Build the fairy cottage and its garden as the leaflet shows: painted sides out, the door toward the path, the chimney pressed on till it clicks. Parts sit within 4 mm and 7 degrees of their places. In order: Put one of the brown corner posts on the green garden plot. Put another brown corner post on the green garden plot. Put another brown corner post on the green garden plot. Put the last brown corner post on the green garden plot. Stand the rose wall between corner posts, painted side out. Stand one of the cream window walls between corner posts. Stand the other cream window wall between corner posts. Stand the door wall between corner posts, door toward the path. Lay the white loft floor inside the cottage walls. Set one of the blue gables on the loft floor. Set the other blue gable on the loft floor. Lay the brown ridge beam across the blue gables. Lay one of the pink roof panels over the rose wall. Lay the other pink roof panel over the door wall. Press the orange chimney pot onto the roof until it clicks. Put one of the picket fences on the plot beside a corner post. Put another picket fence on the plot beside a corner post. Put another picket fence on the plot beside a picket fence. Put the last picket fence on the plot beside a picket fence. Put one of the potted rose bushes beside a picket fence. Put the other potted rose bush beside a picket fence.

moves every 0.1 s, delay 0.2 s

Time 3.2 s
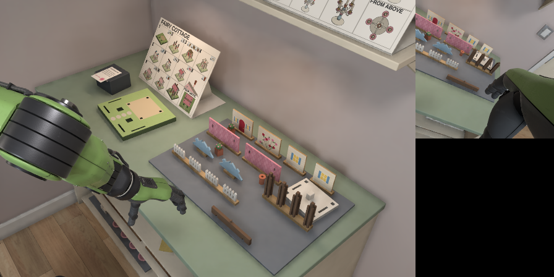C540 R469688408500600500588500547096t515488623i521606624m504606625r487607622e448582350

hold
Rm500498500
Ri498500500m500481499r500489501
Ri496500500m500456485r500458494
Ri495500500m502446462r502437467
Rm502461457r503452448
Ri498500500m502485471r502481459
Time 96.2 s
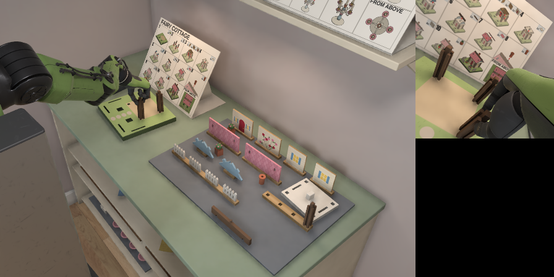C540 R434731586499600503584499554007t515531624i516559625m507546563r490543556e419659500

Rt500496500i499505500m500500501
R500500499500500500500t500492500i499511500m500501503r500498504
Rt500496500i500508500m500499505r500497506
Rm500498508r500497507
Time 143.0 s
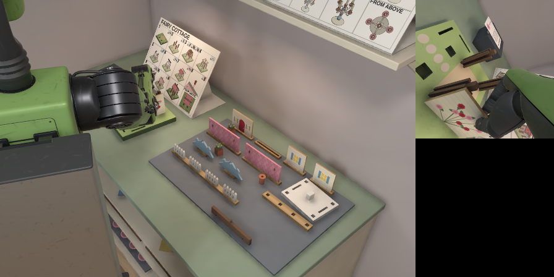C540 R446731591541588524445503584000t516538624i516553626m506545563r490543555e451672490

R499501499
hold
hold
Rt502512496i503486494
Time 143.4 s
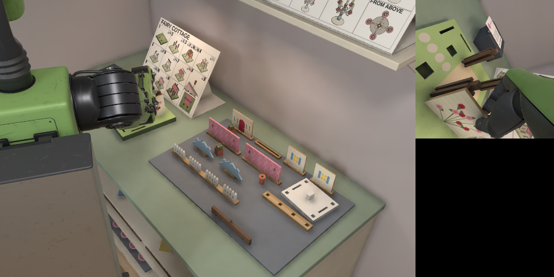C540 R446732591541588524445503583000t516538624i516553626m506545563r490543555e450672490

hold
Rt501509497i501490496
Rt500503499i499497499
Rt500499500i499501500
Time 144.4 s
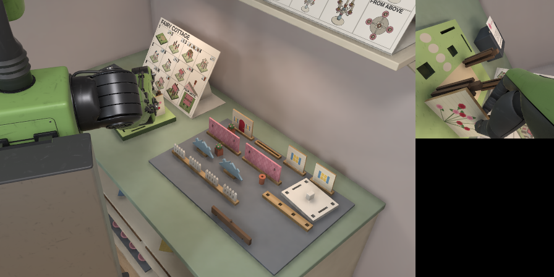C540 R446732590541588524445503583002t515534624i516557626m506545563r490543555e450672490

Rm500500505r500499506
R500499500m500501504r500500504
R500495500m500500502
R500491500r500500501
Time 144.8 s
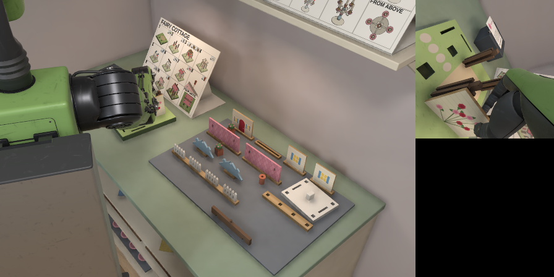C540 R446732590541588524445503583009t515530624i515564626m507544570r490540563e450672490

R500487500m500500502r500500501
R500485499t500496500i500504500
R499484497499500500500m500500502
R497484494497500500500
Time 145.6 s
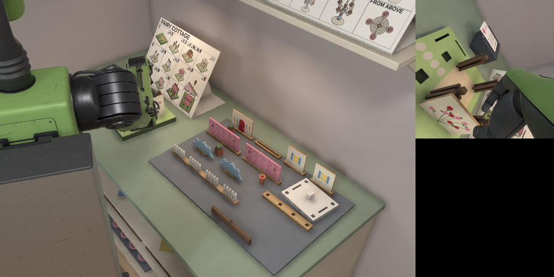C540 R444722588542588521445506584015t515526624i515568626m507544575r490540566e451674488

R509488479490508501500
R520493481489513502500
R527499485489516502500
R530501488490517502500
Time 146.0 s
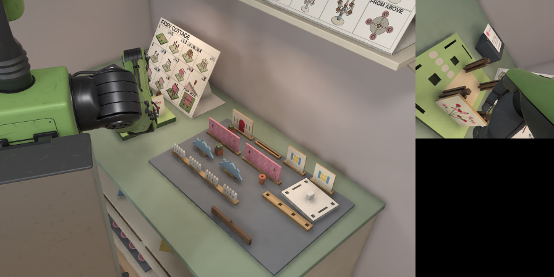C540 R444716579542590508450516585016t515525624i515568626m507544575r490540566e452676486

R532502490491517501500
R532502490492517501500
R531501490493518501500
R531500490494518501500
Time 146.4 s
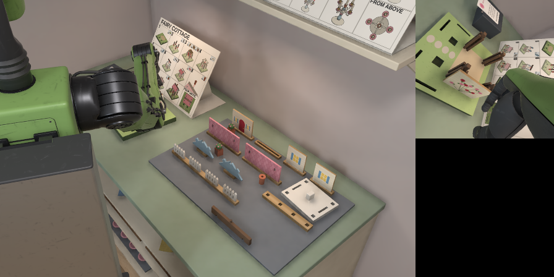C540 R456716573539591485471527592016t515525624i515568626m507544575r490540566e457674488

R531501490494518500500
R532501490494518500500
R532501490495518500500
R531500490495518500500
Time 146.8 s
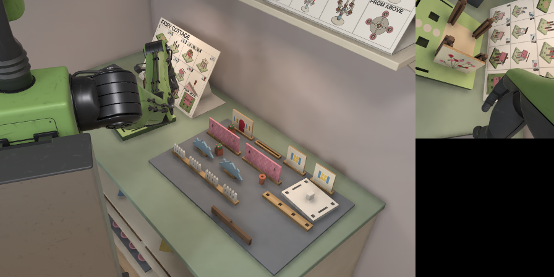C540 R469716568531589467495536593016t515525624i515568626m507544575r490540566e463671490

R530499489496519499500
R530498488496519499500
R529498487496518499500
R529497488496518499500
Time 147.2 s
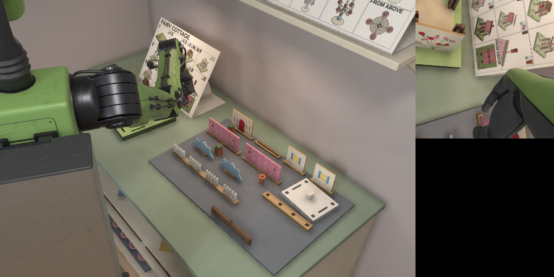C540 R481716563520586454520543588016t515525624i515568626m507544575r490540566e469667491

R529497488496519499500
R529497487497519498500
R528498486497518498500
R527497485497518498500
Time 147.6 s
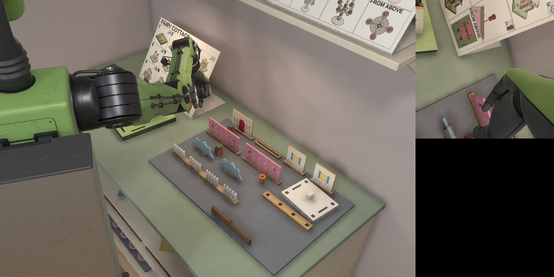C540 R493715558507583445544547577016t515525624i515568626m507544575r490540566e475663493

R527496485497519498500
R526496485497519498500
R526496484497518498500
R525496484497518497500
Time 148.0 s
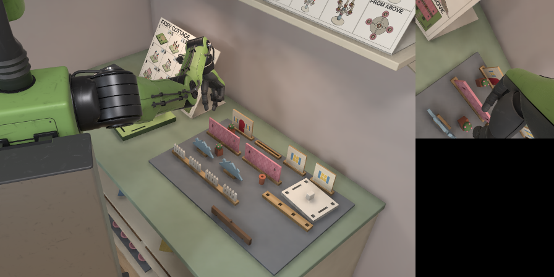C540 R505714552493581441564549559016t515525624i515568626m507544575r490540566e480659493

R524496483497519497500
R523495483497517497500
R514496489498510498500
R504499496499504499500
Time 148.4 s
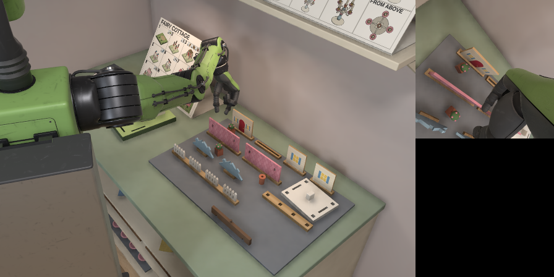C540 R515712545480579441579548537016t515525624i515568626m507544575r490540566e486654493

R499500500
hold
R501499499500501500500
R509498493499507499500
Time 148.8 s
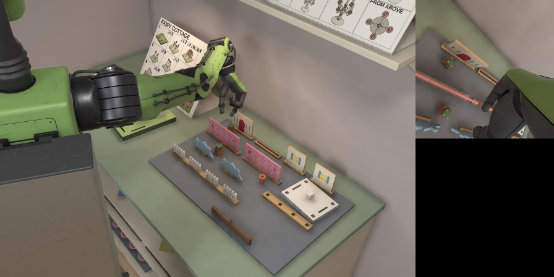C540 R518712543475578442583548528016t515525624i515568626m507544575r490540566e488653493

R517496486498514497500
R520495483498518496500
R519496483498519497500
R518495483498519497500
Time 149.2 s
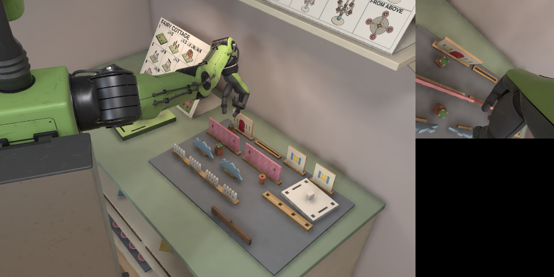C540 R522711540471578444587546519016t515525624i515568626m507544575r490540566e490651493

R517495482497518496500
R516495482497518495500
R516495482497518495500
R516494481497518496500
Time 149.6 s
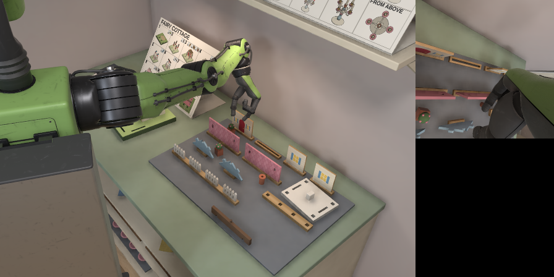C540 R529709533460578451591542493016t515525624i515568626m507544575r490540566e494647492

R514495481497518496500
R513495482497518495500
R512496483497518494500
R511496483497518494500
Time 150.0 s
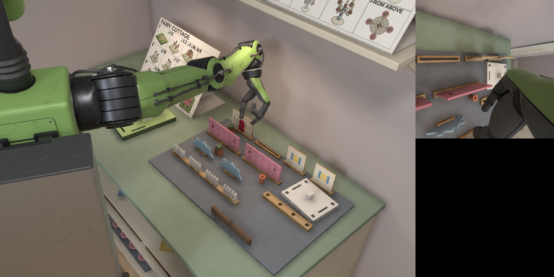C540 R536707526453579460588535467016t515525624i515568626m507544575r490540566e498643491

R510496484497518494500
R510496484497518494500
R509496483496517494500
R508496483496517493500
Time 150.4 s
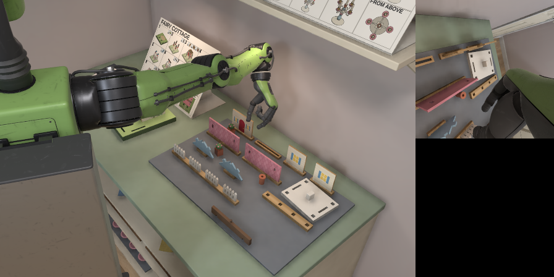C540 R540705519451581469578526443016t515525624i515568626m507544575r490540566e502640490

R508496484496517493500
R506497487496517492500
R504499490497516491500
R503500492497516490500
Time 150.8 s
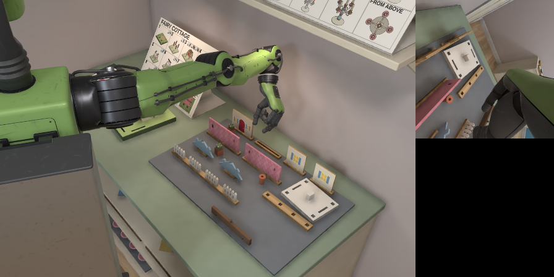C540 R544704512452585478563516424016t515525624i515568626m507544575r490540566e505637488

R503499493497515490500
R503499493497515490500
R503500493497515489500
R501501496497515488500
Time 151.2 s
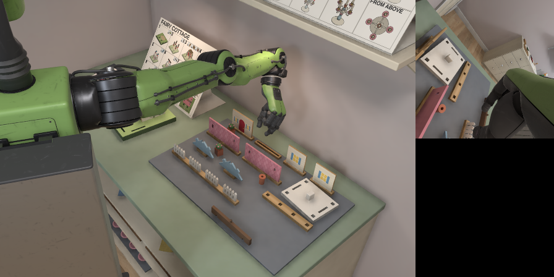C540 R546704509460590484544504411016t515525624i515568626m507544575r490540566e506636488

R499501500497514487500
R497502503498513487500
R497503505498513486500
R497504505499513486500
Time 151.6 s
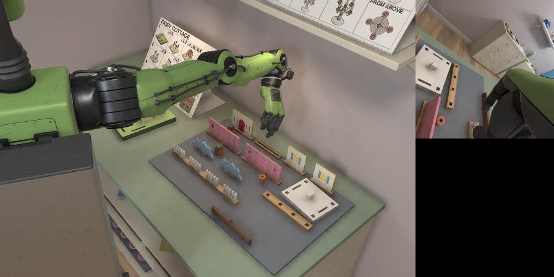C540 R548704508473595488523494403016t515525624i515568626m507544575r490540566e506636488

R497503505499512486500
R496503505499512487500
R496503505499512487500
R497502504499511488500
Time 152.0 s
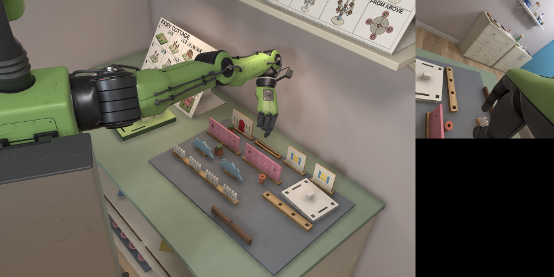C540 R547706510491599489503490401016t515525624i515568626m507544575r490540566e504638489

R497501503499509490500
R497501502500506493500
R498501501500504496500
R499500500500502498500
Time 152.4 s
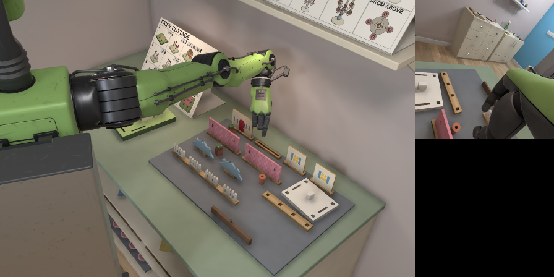C540 R547707511506599488485489402016t515525624i515568626m507544575r490540566e502639490

hold
hold
B500500501
B503500507
B508500519
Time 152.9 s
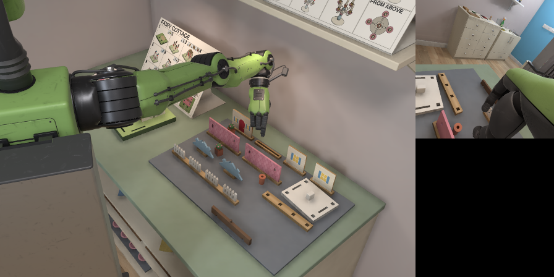C540 R546707512510599488481490402016t515525624i515568626m507544575r490540566e501640490

R499500502 B513500534
R497500504 B518501548
B523501559
R497500502 B526502567
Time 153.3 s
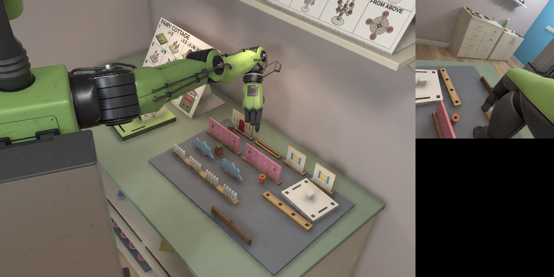C540 R540707520510599489486490401016t515525624i515568626m507544575r490540566e495640497

B528502572
B529502575
R499499500 B529502574
B528502572
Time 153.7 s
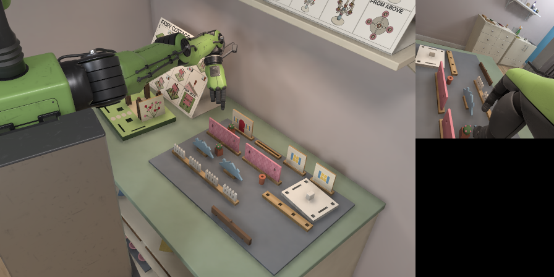C540 R509707553512599491506490401016t515525624i515568626m507544575r490540566e470640521

B526502566
B523501558
B518501547
B513501535
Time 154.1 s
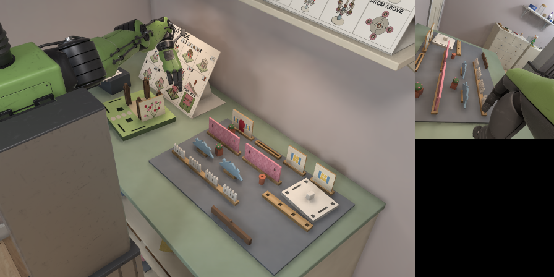C540 R469707580514599493527490404016t515525624i515568626m507544575r490540566e438640540

R503499498 B508501522
hold
R504500499
hold
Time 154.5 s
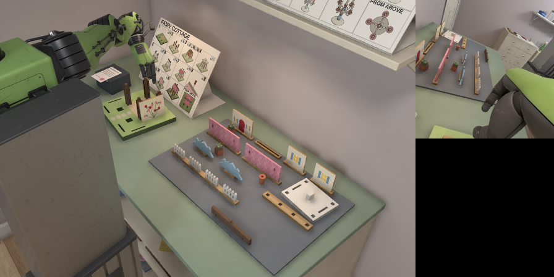C540 R446707590515599495537490408016t515525624i515568626m507544575r490540566e420640548

hold
hold
B500500500
Rt500498501i500504501m499499502
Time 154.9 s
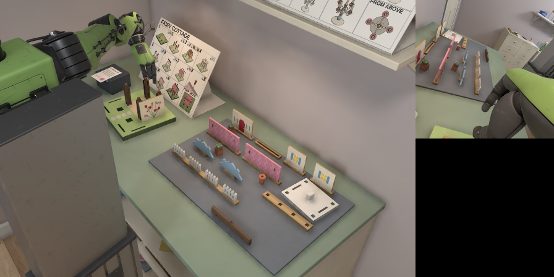C540 R447707590515599495537490408016t515525624i515568626m507544575r490540566e421640548

Rt500489502i500514502m499500514
Rt500476501i504526501m498517537
Rt500469498i504527498m499548545
Rt500474497i506521497m500558532
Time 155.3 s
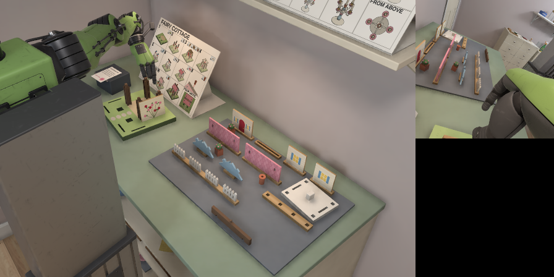C540 R447707590515599495537490408022t515522625i515574627m506543580r490540566e421640548

Ri505512497m502539510
Rm502520500
hold
Rm500504500
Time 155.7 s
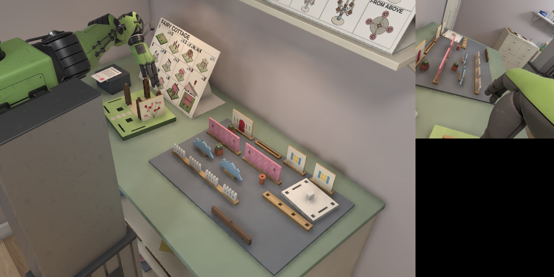C540 R447707590515599495537490408096t515489623i522605625m505599626r490540566e421640548

R500501500t500510502i501497500m500493500
R500505500500498498500t500517502i501491500m500488500
R499510500501496496500m500488500
R498516500501494494500t500510499i500495498m500488500
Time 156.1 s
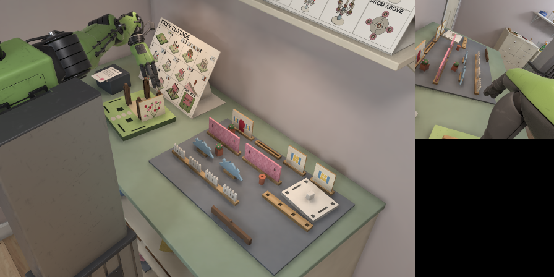C540 R447707590515599495537490408096t515490624i523599626m506604625r490540566e421640548

R497519500501492493500t500509499i500493499m500488500
R497521499501492493500t500511500i500490500m500488500
R498520498502492494500t500512500i500488500m500488500
R499518498503493494500t500510500i500489500m500488500
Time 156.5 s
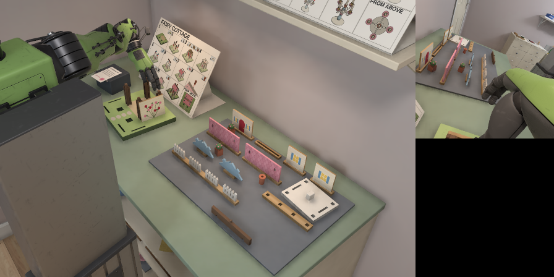C540 R447713590523597498544488411065t515508624i524589625m506587625r490540566e420648545

R499515499503494495500t500509500i500488500m500489500
R499511499502496497500t500503500i500495500m500495500
R499508499502497498500t500502500i500494500m500497500
Rt500499500i500498500
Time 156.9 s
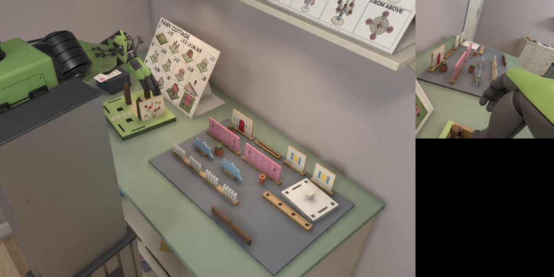C540 R447721590531595504552486415037t515521624i524574626m506572625r490540566e420658540

Rt501505499i500496499m500497499r500500499
R500500500500500500500t501500500i500499500m500499500r500500501
Rt500504499i500497499m500498499r500500499
Rt500499500i500501500m500501500r500500501
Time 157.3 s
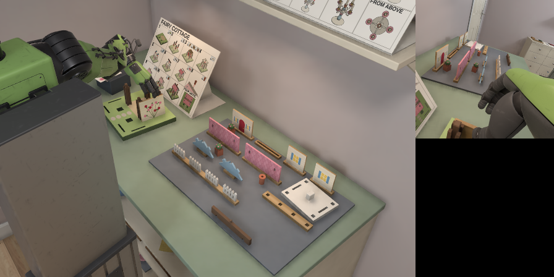C540 R446723590533594506554487417029t515524624i524568625m506568625r490540566e421661539

Rt500505500i500498500m500498500r500500499
R499501500t500509498i499496499m500496499r500500497
R498506500501499501500t500500501i500501500m500501500r500500499
R498511501502499501500m500503501r500500502
R499514500502499501500r500500502
